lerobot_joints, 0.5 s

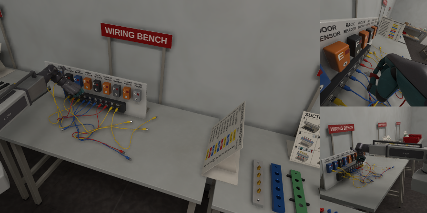R joints -22 92 126 -39 -78 106, 724 155 169, 34 12 -93, 29 -96 -2, 0, tips 18 36 104, 19 58 104, 7 33 70, -8 28 64, -17 31 57. Torso joints 680. Base. Camera -71 -984 1047, 68 44 -58, 58 -81 6
{"j1.pos": -22.4, "j2.pos": 92.1, "j3.pos": 126.3, "j4.pos": -38.6, "j5.pos": -78.1, "j6.pos": 106.3, "grip.pos": 0, "thumb_x.pos": 17.6, "thumb_y.pos": 35.7, "thumb_z.pos": 104.4, "index_x.pos": 19.0, "index_y.pos": 58.2, "index_z.pos": 103.9, "middle_x.pos": 6.8, "middle_y.pos": 32.7, "middle_z.pos": 69.9, "ring_x.pos": -8.1, "ring_y.pos": 28.4, "ring_z.pos": 64.0, "little_x.pos": -17.4, "little_y.pos": 30.8, "little_z.pos": 56.7, "t1.pos": 680.0, "forward.pos": 0.0, "left.pos": 0.0, "turn_left.pos": 0.0}

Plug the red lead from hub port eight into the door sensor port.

{"j1.pos": -22.6, "j2.pos": 91.5, "j3.pos": 147.7, "j4.pos": -40.0, "j5.pos": -77.8, "j6.pos": 107.2, "grip.pos": 0, "thumb_x.pos": 18.1, "thumb_y.pos": 41.2, "thumb_z.pos": 100.9, "index_x.pos": 20.0, "index_y.pos": 52.7, "index_z.pos": 100.4, "middle_x.pos": 6.7, "middle_y.pos": 32.6, "middle_z.pos": 70.5, "ring_x.pos": -8.5, "ring_y.pos": 28.6, "ring_z.pos": 62.6, "little_x.pos": -16.4, "little_y.pos": 30.8, "little_z.pos": 56.7, "t1.pos": 680.0, "forward.pos": 0.0, "left.pos": 0.0, "turn_left.pos": 0.0}
